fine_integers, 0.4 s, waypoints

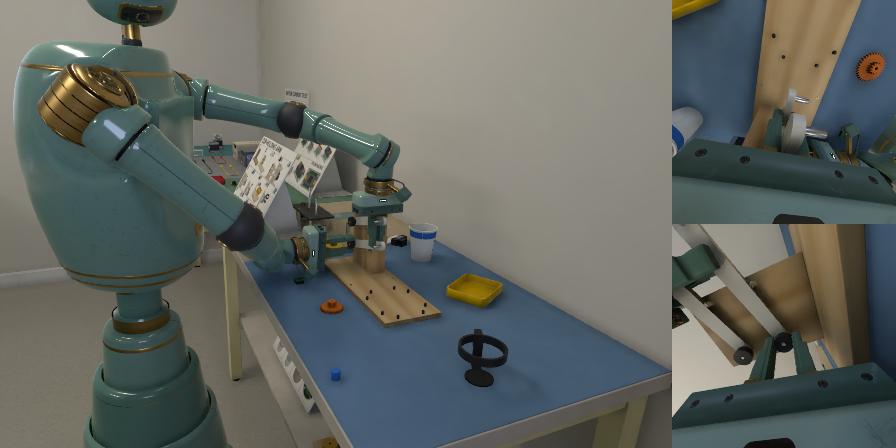R 494 135 66, 94 35 0, -5 13 -99, 23. L 551 36 108, 0 0 -100, -94 -34 0, 8. Base. Camera 398 -1022 486, 5 95 -30, 100 -5 2
49447,13544,6604,-12719,10234,-8395,2338,55050,3613,10809,25639,-18090,-44,758,0,0,0

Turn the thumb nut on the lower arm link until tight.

49405,13510,6654,-6752,14195,-1447,1735,55066,3563,10890,25678,-18047,-65,686,3,2,2
